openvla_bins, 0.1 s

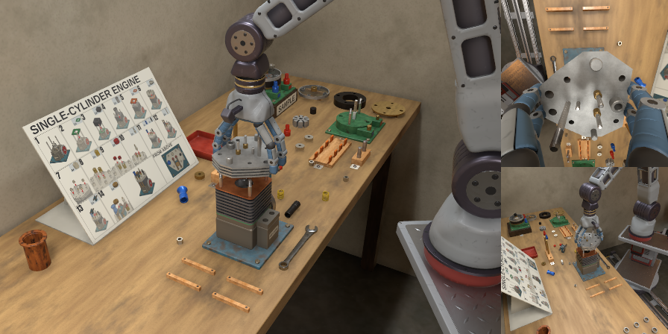R -3 -26 1081, -1 85 52, -87 -27 42, 118, tips 18 -67 148, 18 67 148, -18 66 148, -18 -67 147. Base. Camera 761, 0 -86 -52

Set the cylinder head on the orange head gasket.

128 128 128 128 128 128 207 128 128 128 128 128 128 128 128 128 128 128 128 128 128 128
